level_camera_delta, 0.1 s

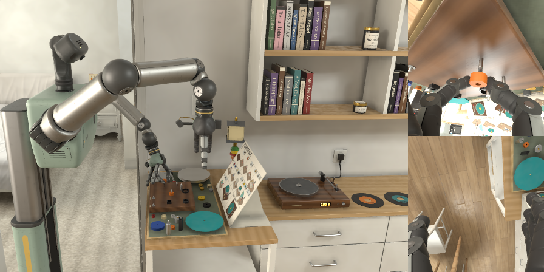R 8 501 1278, 0 100 0, -3 0 100, 126, tips 0 -75 145, 23 74 147, 0 74 147, -23 74 147. L -185 874 1876, 38 83 -40, 64 7 77, 13, tips 0 19 145, 23 -101 130, 0 -12 146, -23 -100 131. Base. Camera 954, 1 32 95, 100 -2 0

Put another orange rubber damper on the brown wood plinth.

R500500500500500500500 L501502500500500500498t500499500i500500500m500502500r500500500 B500500500
